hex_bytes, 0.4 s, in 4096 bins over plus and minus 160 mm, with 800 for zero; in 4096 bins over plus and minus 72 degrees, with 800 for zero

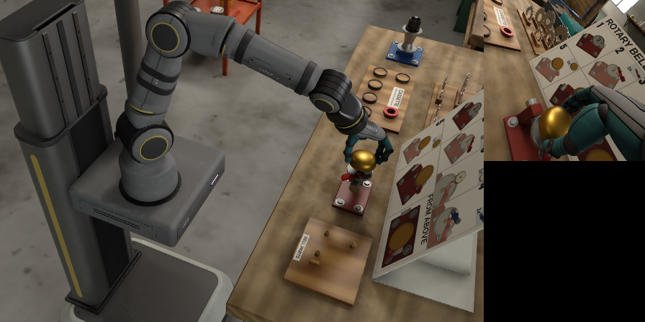R 290 737 779, 0 100 0, 99 0 12, 52, tips 13 8 105, 18 72 106, 3 72 106. Base. Camera 855, 3 70 72, 100 -4 0

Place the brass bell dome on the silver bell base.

7FC7F18838008008008BA800800800800800800800800800800800800
